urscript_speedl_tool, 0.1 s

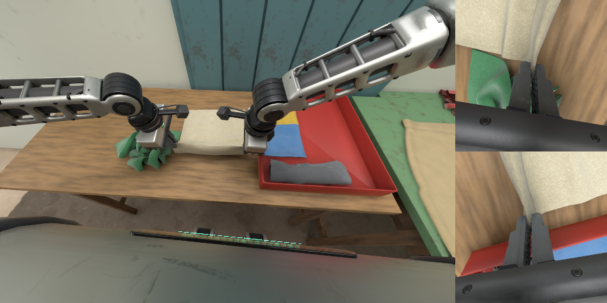R 58 390 261, -10 98 18, 6 -17 98, 4. L -172 390 275, 11 98 17, -5 17 -98, 4. Base. Head 5 58. Camera 1269, 0 85 53, 100 0 0

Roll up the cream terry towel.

speedl(in_tool([0.002, 0.078, -0.082, 0.07, 0.00, 0.01]), a=5) # right
rq_move(255) # right
speedl(in_tool([0.009, -0.075, -0.083, -0.07, 0.01, -0.04]), a=5) # left
rq_move(255) # left
set_base([0.000, 0.000, 0.00])
set_head([0.00, 0.00])
